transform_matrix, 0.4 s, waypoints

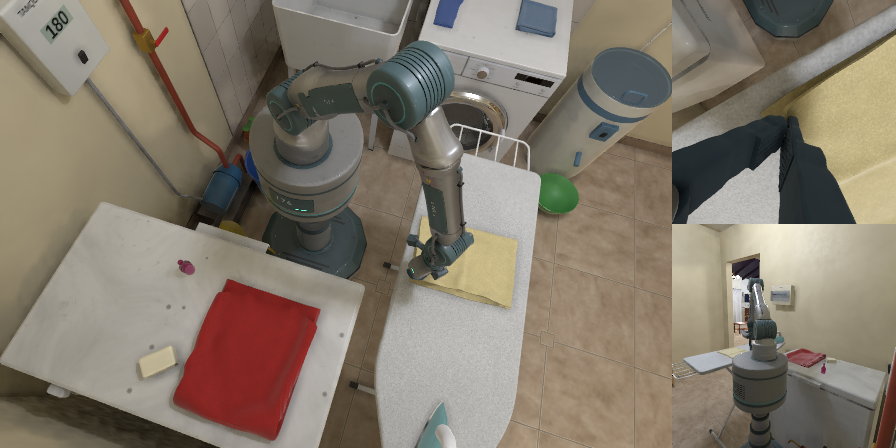R 268 437 75, -1 -1 -100, -70 71 0, 0. Camera 620 270 1092, -38 -10 -92, -31 95 2
matrix: -0.711 -0.703 -0.008 0.268 -0.703 0.711 -0.006 0.437 0.010 0.001 -1.000 0.075; gripper: 0.000

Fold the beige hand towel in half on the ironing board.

matrix: -0.705 -0.709 -0.003 0.276 -0.709 0.705 -0.006 0.430 0.007 -0.002 -1.000 0.054; gripper: 0.040
